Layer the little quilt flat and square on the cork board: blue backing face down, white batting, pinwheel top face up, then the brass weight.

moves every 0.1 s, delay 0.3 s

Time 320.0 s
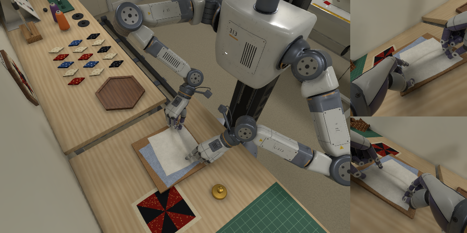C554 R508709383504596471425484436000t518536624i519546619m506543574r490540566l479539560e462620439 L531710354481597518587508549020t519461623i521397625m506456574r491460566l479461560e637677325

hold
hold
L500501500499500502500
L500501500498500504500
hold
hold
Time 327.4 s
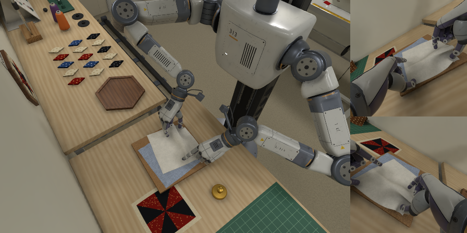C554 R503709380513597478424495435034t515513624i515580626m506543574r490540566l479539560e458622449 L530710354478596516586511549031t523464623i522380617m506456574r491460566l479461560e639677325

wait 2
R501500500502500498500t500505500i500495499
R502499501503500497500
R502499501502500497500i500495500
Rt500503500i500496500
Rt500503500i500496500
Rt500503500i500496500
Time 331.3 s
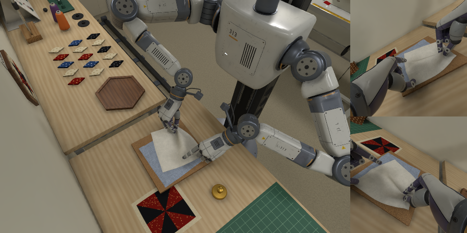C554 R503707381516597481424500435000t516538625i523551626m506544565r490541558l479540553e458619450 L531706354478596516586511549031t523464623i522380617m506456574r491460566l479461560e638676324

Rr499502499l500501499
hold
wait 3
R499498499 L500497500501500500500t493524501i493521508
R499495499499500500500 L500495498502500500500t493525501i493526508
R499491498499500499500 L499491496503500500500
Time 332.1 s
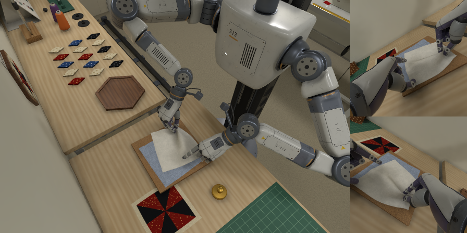C554 R503707381516597481424500435000t516538625i523551626m506545563r490543556l478542551e458619450 L531706354479596516587511549032t522465623i522381618m506456574r491460566l479461560e638676324

R499489497499500499500 L498490494504501499500i499516501
R498487496499500499500 L496488494504501499500i499513500
R498487496499500499500 L496489494504500499500t500499500i500504500
R499487496499499499500 L495490495504500499500t500501500i500503500
R499487496499500499500 L495490494504500499500t500497500i500504500
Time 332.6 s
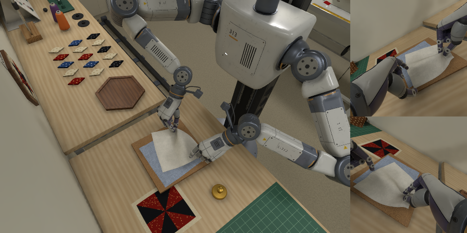C554 R503702379517596480424500435000t516538625i523551626m506545563r490543556l478542551e458616452 L530702352480595522587507549038t515489624i515415625m506456574r491460566l479461560e638673322

R499486495499500499500 L494490494504500500500t500492500i500510500m500500498r499499498l500499498
R499486495499500499500 L494492495504500500500t500498500i500502500m499500500r499500500l500499500
R499487494 L493493494504500500500t500504500i500498500m500500501l500500501
R499486494 L492492494504500500500r500500501
R499488495499500500500 L493494494504500500500
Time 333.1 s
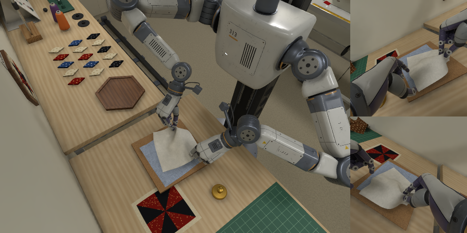C554 R502696377519596479424500435000t516538625i523551626m506545563r490543556l478542551e458612454 L528698350481594528587503549030t515484624i515421626m506456573r490460565l479460559e635671320

R499490497 L494495495503500500500
R499492498 L496497496502500500500
R499494498 L496498498501500500500
L498499499501500500500
R500499499
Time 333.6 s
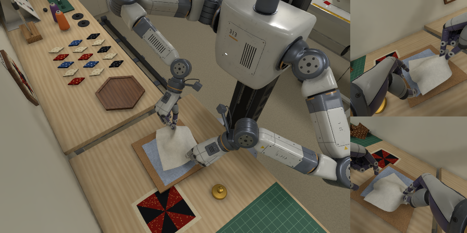C554 R502691375519596478424500435000t516538625i523551626m506545563r490543556l478542551e459608455 L524695348481592533587500549037t515489624i515418625m506456574r490460566l479461560e633670319

hold
hold
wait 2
Lt500498500i501498500
Lt501490500i503494500
Lt500491501i502493500
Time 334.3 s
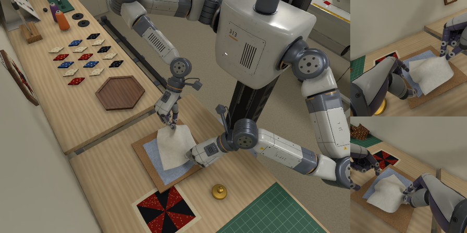C554 R502690375519596478424500435000t516538625i523551626m506545563r490543556l478542551e459608455 L524694347481592534587500549037t515489624i515417625m506456574r490460566l479461560e632670319

Lt501491501i503493500
Lt501491500i503493500
Lt501489499i503493499
Lt501489499i503493499
Lt501490499i503493499
Li502493498
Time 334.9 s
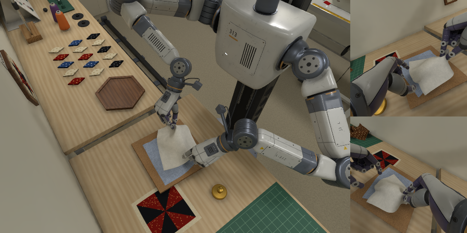C554 R502690375519596478424500435000t516538625i523551626m506545563r490543556l478542551e459608455 L524694347481592534587500549029t517475625i520406626m506456574r490460566l479461560e632670319

Li501493498
Li500493498
Li501494498
Li501494498
Li501494497
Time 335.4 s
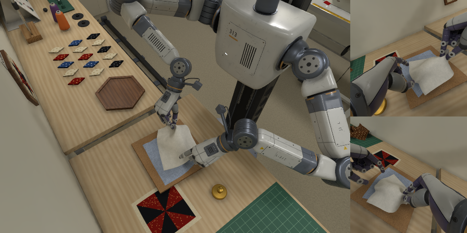C554 R502690375519596478424500435000t516538625i523551626m506545563r490543556l478542551e459608455 L524694347481592534587500549023t518464624i523395623m506456574r490460566l479461560e632670319

L501501501i500494497
L504501503500499501500i500494497
L507502507500497501500i500494497
L510503511500495502500t500499500i500494497e511500504
L511505513499495503500t500500499i500494497
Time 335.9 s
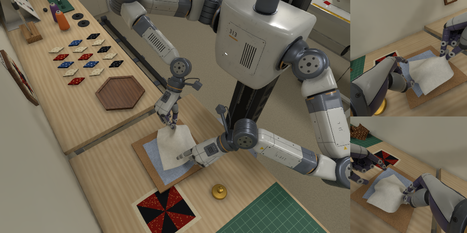C554 R502690375519596478424500435000t516538625i523551626m506545563r490543556l478542551e459608455 L524695348481592534587500549028t518464624i524385619m506456574r490460566l479461560e633670319

L510506513499496503500t502501500i501494496
L509507513499496503500t503502500i501494496
L507506512499497503500t503501500i501494496
L505507512499498503500t503501500i501494496
L503508512498499503500i500495496
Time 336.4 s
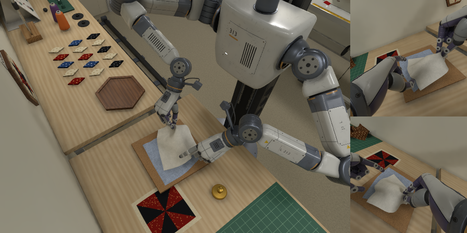C554 R502690375519596477424500435000t516538625i523551626m506545563r490543556l478542551e459608455 L529696353475591532583504555033t519464624i525375614m506456574r490460566l479461560e638672322

L502508513498500503500i500496497
L502508513497500504500t500499500i500496497
L501509513497500504500t499498500i501497497
L500511514497500504500t497497499
L498512512498500504500t496498499i500498498
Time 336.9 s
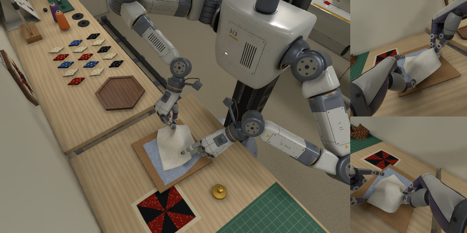C554 R502690375519596478424500435000t516538625i523551626m506545563r490543556l478542551e459608455 L530700359469591528581510557039t522465624i525366607m506456574r490460566l479461560e641676326

L497512511498500503500i500497497
L495511508498500502500i500497497
L495511506498500502500
L495509505i500497497
L496507503t500499500i500497497
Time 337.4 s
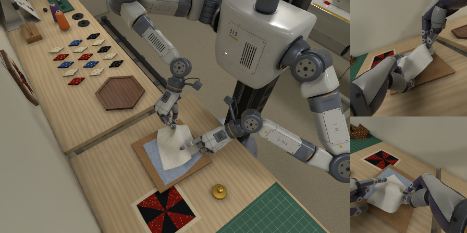C554 R502690375519596478424500435000t516538625i523551626m506545563r490543556l478542551e459608455 L529706365463590524581518557038t518462623i526362603m506456574r490460566l479461560e641683331

L497505501
L499503500i500498498
Li501498498
Li501498498
Li500498498
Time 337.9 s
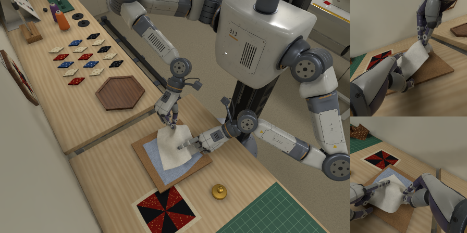C554 R502690375519596478424500435000t516538625i523551626m506545563r490543556l478542551e459608455 L527709366462590523580519556039t518462623i526358599m506456574r490460566l479461560e640686333

Lt500501500i500498498
Lt500502500
L499500500i500498498
L497501498t500502500
L494502496t500502500
L492501494i500501500
L492500493i500501501
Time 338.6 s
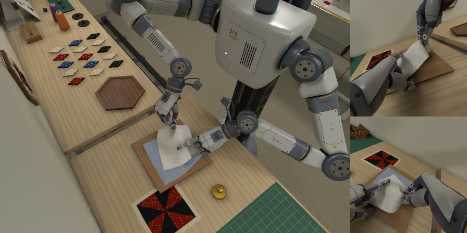C554 R502690375519596478424500435000t516538625i523551626m506545563r490543556l478542551e459608455 L527709366462590523580519556043t518463623i527354594m506456574r490460566l479461560e640686333

L492499493t500498500i500502503
L493500493t501496499
L493499492i500501501
L494498492t500499500i500498498e496496495
L495496493i500498498
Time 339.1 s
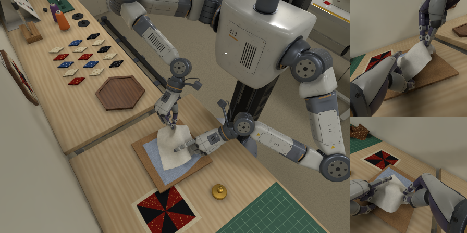C554 R502690375519596478424500435000t516538625i523551626m506545563r490543556l478542551e459608455 L523709363462590523580519556042t518463622i527356596m506456574r490460566l479461560e637686332

L496494493t499501501
L497492492t500500501i500498498
L497490492t500499500
L497490494t501500500i500499499
L497489495t500501500i500498498
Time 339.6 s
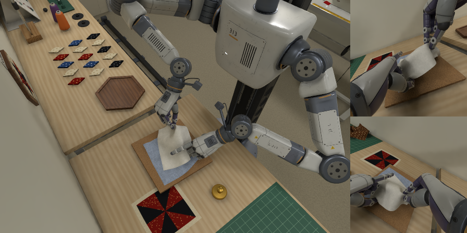C554 R502690375519596478424500435000t516538625i523551626m506545563r490543556l478542551e459608455 L521707359462590523580519556042t518462623i527355595m506456574r490460566l479461560e635684330

Lt500502500
L500497499
Lt500502500i501498498
hold
Li500499499
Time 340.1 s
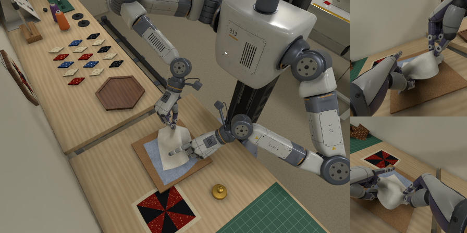C554 R502690375519596478424500435000t516538625i523551626m506545563r490543556l478542551e459608455 L520703357462590523580519556043t518463623i527354594m506456574r490460566l479461560e634682328

Lt500499500i500502503
Lt500497499i500502502
Lt500497499i500500499
Lt500499500
Li500498498
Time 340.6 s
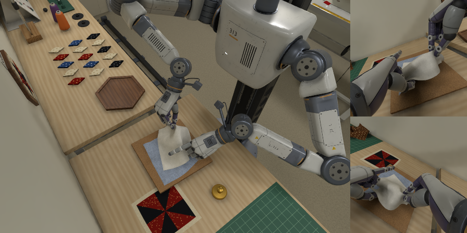C554 R502690375519596478424500435000t516538625i523551626m506545563r490543556l478542551e459608455 L520703357462590523580519556044t518464623i527354594m506456574r490460566l479461560e634682328

Lt500501501
Lt500499500i500498497
L500499500499500501500i500499499
L500498499497500504500t500500499i500501501
L500496499495500507500t500501500
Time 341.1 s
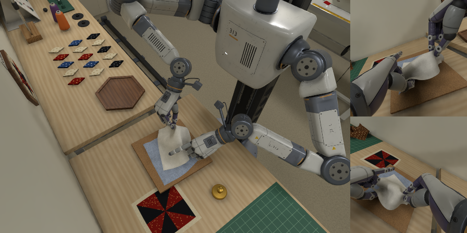C554 R502690375519596478424500435000t516538625i523551626m506545563r490543556l478542551e459608455 L520703357462590523580519556042t518463623i527354594m506456574r490460566l479461560e634682328

L501495500494500509500i500501501
L501493501494500510500t500501500i500501502
L501493501494500509500t500502500
L501494500495500508500i500501501e509501504
Li500499498
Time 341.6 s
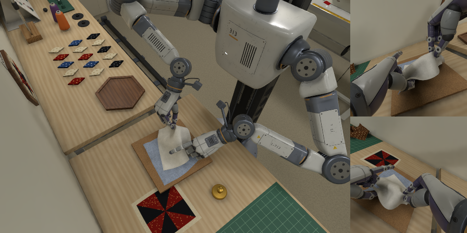C554 R502690375519596477424500435000t516538625i523551626m506545563r490543556l478542551e459608455 L520701357452586516577533554042t518463623i527355595m506456574r490460566l479461560e638684331

L500499500499500502500i500499498
L500499500t500499500i500501501
Lt500497500
Lt501496499
Lt500498499
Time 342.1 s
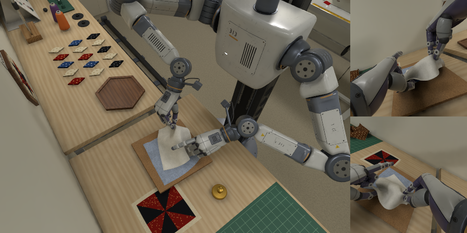C554 R502690375519596478424500435000t516538625i523551626m506545563r490543556l478542551e459608455 L520699356446583512575540553044t518464623i527355595m506456574r490460566l479461560e641684332

Lt500500501
Lt500502501
Lt500502501
hold
Lt500499500
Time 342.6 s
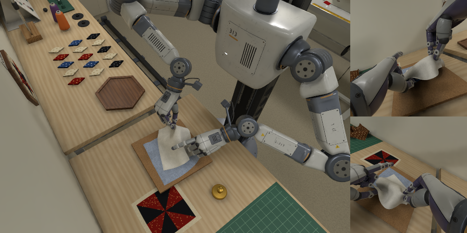C554 R502690375519596478424500435000t516538625i523551626m506545563r490543556l478542551e459608455 L520699356446583512575540553040t518462623i527357597m506456574r490460566l479461560e641684332

hold
Lt500499500
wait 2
L501505501502500497500
L503510503504500494500
L505515506506500491500t500501500
L507516508506500491500t500502500
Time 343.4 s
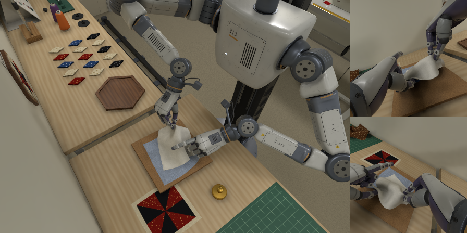C554 R502690375519596478424500435000t516538625i523551626m506545563r490543556l478542551e459608455 L520700357448584514576538553041t518462623i527357597m506456574r490460566l479461560e640684332

L508515510506500491500
L510513511505500493500t500502500
L512508512503500495500
L514504512502500497500
L515496508502500497500t500498500
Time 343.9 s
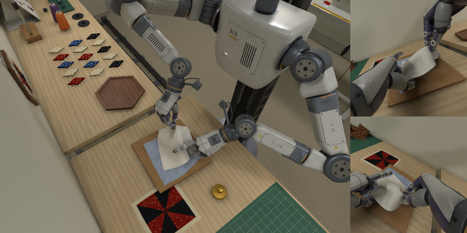C554 R502690375519596478424500435000t516538625i523551626m506545563r490543556l478542551e459608455 L525708361460589522580522556043t518464623i527357597m506456574r490460566l479461560e639684331

L514490502502500497500t500497499
L511480492503500496500
L508475484504500495500t500499500
L504480486503500495500t500501501
L502491493
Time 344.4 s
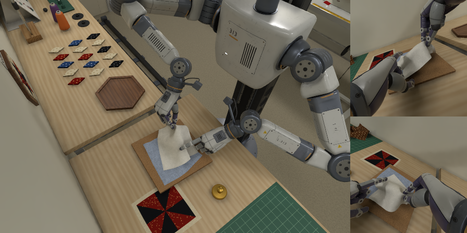C554 R502690375519596477424500435000t516538625i523551626m506545563r490543556l478542551e459608455 L531704363464590525581517557040t518462623i527357597m506456574r490460566l479461560e643681330

hold
L500500500
Lt500499500
R500501500500500499500 L499500499
R500503501 L499499498500502500500
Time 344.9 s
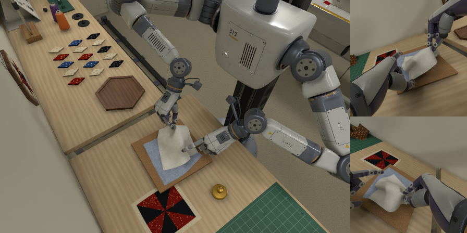C554 R502690375519596478424500435000t516538625i523551626m506545563r490543556l478542551e459608455 L532699360468591527581512557041t519463624i527357597m506456574r490460566l479461560e642676326

R500506502501500499500 L498498497500503499500t500501500
R501508504502500499500 L497497496500504498500
R501510504502500498500e500502498 L496497496501504497500t500500499
R502511505502500499500 L497497495501504497500t499500500
R502511505502500499500 L497497496501504498500
R502511505 L497497496501503498500
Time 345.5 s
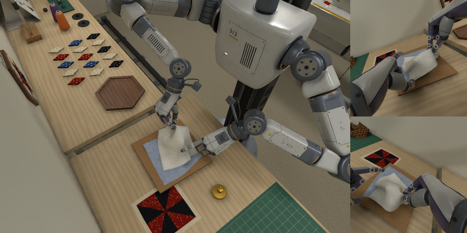C554 R502692376520596479424502435000t516538625i523551626m506545563r490543556l478542551e459609455 L531699359471591528584510554042t518463624i527357597m506456574r490460566l479461560e641674324

R502511505501500500500 L497497496501502498500
R501511505501500500500 L497497496501501498500t501500500
R501511504502500500500 L497498496501501498500
R501510504 L497497496501501497500
R502511504501500501500 L498497496501500497500
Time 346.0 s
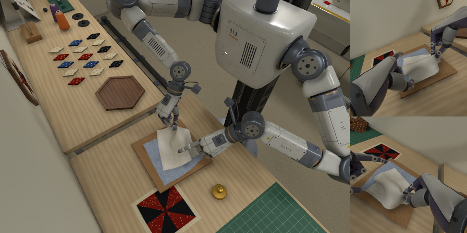C554 R503698378521596481424504435000t515538625i523551626m506545563r490543556l478542551e458612454 L530697357476592531587506550041t518463624i527357597m506456574r490460566l479461560e639671322

R502511504501500502500 L498497496501500497500
R502511504 L498497496501500498500t500501501
R502511504 L498498495t499500500
R501510504 L498499495t500499500
R501509504500500501500 L498500496t500500499
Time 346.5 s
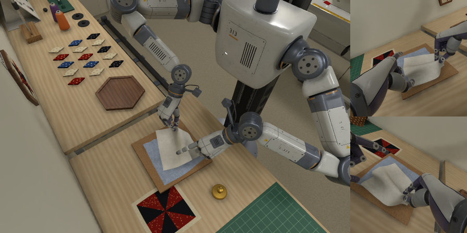C554 R504703380520597484424505436000t515538625i523551626m506545563r490543556l478542551e458616452 L529696355480592533587501549042t518463624i527357597m506456574r490460566l479461560e636671321

R501507503499500502500 L498500497
R501506501 L499500497t500501501
R501504500499500501500 Lt500501501
hold
Lt500499500
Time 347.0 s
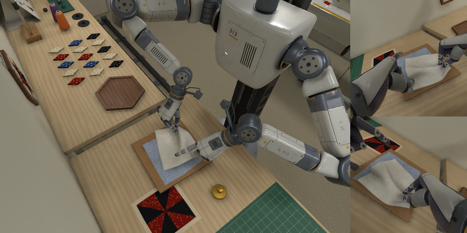C554 R504707382518597483424503435000t515538625i523551626m506545563r490543556l478542551e458620451 L528695353481592534587500549042t518463623i527357597m506456574r490460566l479461560e635670320

hold
Lt499500500
Lt500502500
L500501500t500502500
L499503502500499500500
L499505505
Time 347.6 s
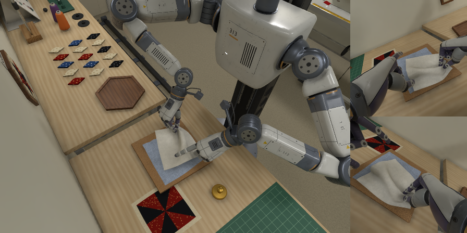C554 R504708382518597482424502435000t515538625i523551626m506545563r490543556l478542551e458620451 L528695353481592534587500549042t518464624i527357597m506456574r490460566l479461560e636670320

L498508509500499501500
L498511511499498502500e498508504
L497512512499498502500
L497513512499499502500
L497513512499499502500
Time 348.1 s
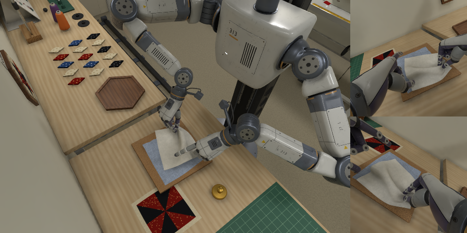C554 R504708382518597482424502435000t515538625i523551626m506545563r490543556l478542551e458620451 L527699356479592533586502551044t518465624i527357597m506456574r490460566l479461560e635673322

L496513512499500502500
L496512511499500502500
L496511509498500502500
L497509507499500502500
L498506504499500502500
